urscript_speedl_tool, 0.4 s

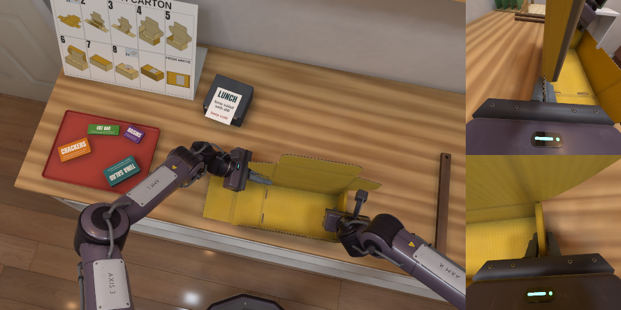R 294 1113 204, 8 89 44, 98 1 -20, 17. L 96 1098 294, 88 44 -18, -20 1 -98, 2. Base. Camera 2023, 0 95 32, 100 0 0

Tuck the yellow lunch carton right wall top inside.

speedl(in_tool([-0.004, 0.002, 0.006, 0.00, 0.00, 0.00]), a=5) # right
rq_move(216) # right
speedl(in_tool([0.001, 0.001, 0.000, 0.00, 0.00, 0.00]), a=5) # left
rq_move(255) # left
set_base([0.000, 0.000, 0.000])
